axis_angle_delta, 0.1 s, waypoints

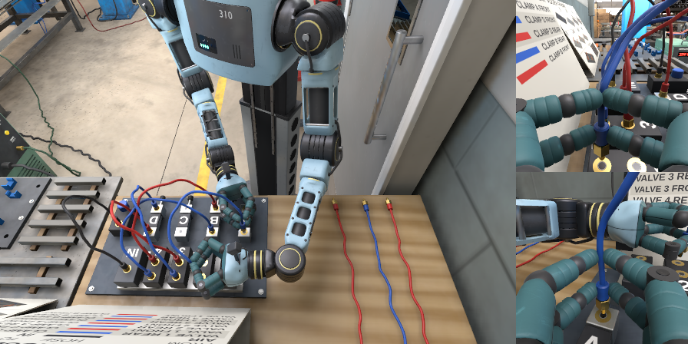R 385 213 949, 64 76 -2, 76 -64 -1, 2, tips 18 -10 132, 19 8 132, -19 12 131, -19 -11 131. L 552 187 972, 53 -85 -2, -85 -53 -2, 0, tips 19 7 109, 19 -7 107, -19 -12 109, -19 11 108. Base. Camera 670 483 1591, -52 -38 -77, -53 84 -6

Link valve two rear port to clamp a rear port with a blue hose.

right position: 0.0 0.0 -0.4; gripper: 0.0; thumb: 0.0 1.6 -0.8; index: 0.0 -2.2 -1.2; middle: 0.0 -2.1 -1.0; ring: 0.0 2.1 -1.0
left position: 0.0 -0.1 0.0; rotation: 0.10 0.93 -0.35 0.3; thumb: 0.0 -0.7 -0.7; index: 0.0 0.9 -0.7; middle: 0.0 1.1 -0.9; ring: 0.0 -1.2 -0.8
base: 0.0 0.0 0.0
